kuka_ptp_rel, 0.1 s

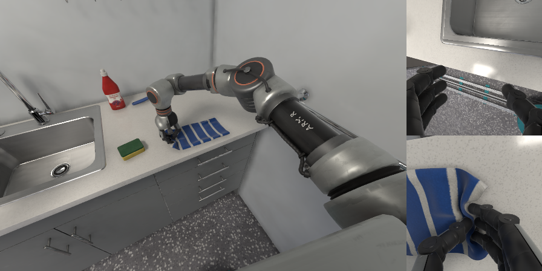R joints 96 1 -125 48 -63 71 122, 660 -18 154, 1 -3 -100, -15 99 -3, 1, tips 0 -12 146, 23 1 147, 0 7 148, -23 1 147. L joints 109 77 -98 108 -109 108 -52, 461 531 313, 6 45 -89, 25 -87 -42, 80, tips 0 50 145, 23 -48 146, 0 -48 147, -23 -48 146. Torso joints 723. Base. Camera 127 -21 680, 68 -19 -71, -27 -96 0

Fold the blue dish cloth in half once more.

R: PTP_REL {A1 0.80, A2 0.52, A3 0.21, A4 0.93, A5 0.02, A6 0.31, A7 0.25}
R: GRIP(0.0)
R: SET_thumb({thumb_x 0.0, thumb_y 3.7, thumb_z -1.9})
R: SET_index({index_x 0.0, index_y -1.4, index_z -1.1})
R: SET_middle({middle_x 0.0, middle_y -1.4, middle_z -0.8})
R: SET_ring({ring_x 0.0, ring_y -1.2, ring_z -1.1})
L: PTP_REL {A1 0.05, A2 0.09, A3 0.03, A4 0.15, A5 0.01, A6 0.06, A7 0.05}
L: GRIP(79.8)
